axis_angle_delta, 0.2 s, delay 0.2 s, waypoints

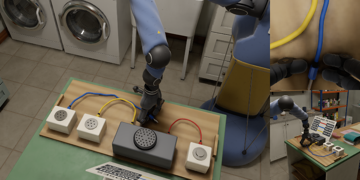R 620 -484 864, 2 1 -100, -96 26 -2, 27, tips 0 -26 158, 15 23 160, -15 24 160. Base. Camera 1268 -310 1858, -60 -23 -77, -36 93 1

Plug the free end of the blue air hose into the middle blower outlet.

position: 0.0 0.2 -0.2; rotation: 0.50 -0.77 0.40 0.1; gripper: 1.3; thumb: 0.0 0.7 0.0; index: 0.0 -0.6 0.1; middle: 0.0 -0.7 0.0
base: 0.0 0.0 0.0
